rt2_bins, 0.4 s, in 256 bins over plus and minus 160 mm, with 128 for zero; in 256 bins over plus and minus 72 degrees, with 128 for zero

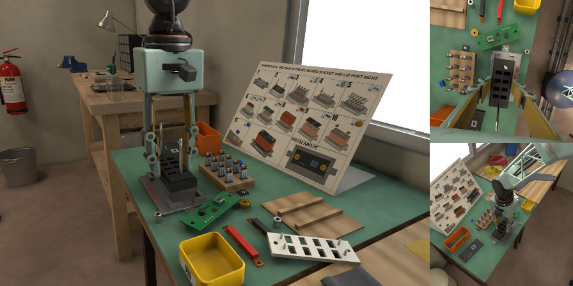R 817 -182 69, 0 1 -100, -100 0 0, 59. Camera 620 -735 325, 46 82 -34, 88 -48 2

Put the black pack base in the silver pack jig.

0 128 122 118 128 128 128 183
